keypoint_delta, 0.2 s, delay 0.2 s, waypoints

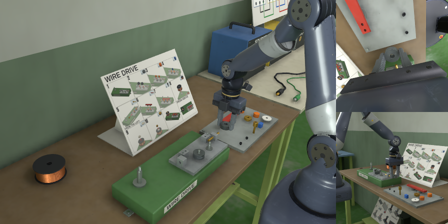R 244 629 1027, 0 100 0, 77 0 -64, 39. Base. Camera 719, 2 49 87, 100 -4 0

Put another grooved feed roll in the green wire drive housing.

R452464424508500491493500503 B500501500
